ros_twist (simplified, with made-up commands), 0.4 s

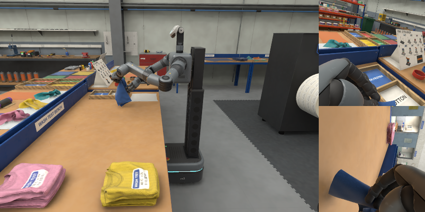R 499 90 134, 78 -10 -61, 12 99 0, 15, tips 17 34 122, 25 65 124, 6 66 124, -14 64 121. L 561 117 243, -22 -73 -64, -94 33 -5, 0, tips 17 -45 120, 24 -56 124, 6 -56 124, -13 -51 121. Base. Camera 299 1761 606, -4 -94 -35, -100 4 1

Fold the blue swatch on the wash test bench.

right_twist: {linear: {x: 0.000, y: 0.000, z: 0.000}, angular: {x: 0.00, y: 0.00, z: 0.00}}
right_gripper: {position: 0.008}
right_thumb: {thumb_x: -0.001, thumb_y: -0.009, thumb_z: 0.007}
right_index: {index_x: -0.001, index_y: -0.006, index_z: 0.004}
right_middle: {middle_x: 0.000, middle_y: -0.012, middle_z: 0.004}
right_ring: {ring_x: 0.001, ring_y: -0.012, ring_z: 0.000}
left_twist: {linear: {x: 0.000, y: 0.000, z: 0.000}, angular: {x: 0.00, y: 0.00, z: 0.00}}
left_gripper: {position: 0.000}
left_thumb: {thumb_x: 0.000, thumb_y: 0.000, thumb_z: 0.000}
left_index: {index_x: 0.000, index_y: 0.000, index_z: 0.000}
left_middle: {middle_x: 0.000, middle_y: 0.000, middle_z: 0.000}
left_ring: {ring_x: 0.000, ring_y: 0.000, ring_z: 0.000}
cmd_vel: {linear: {x: 0.000, y: 0.000}, angular: {z: 0.000}}
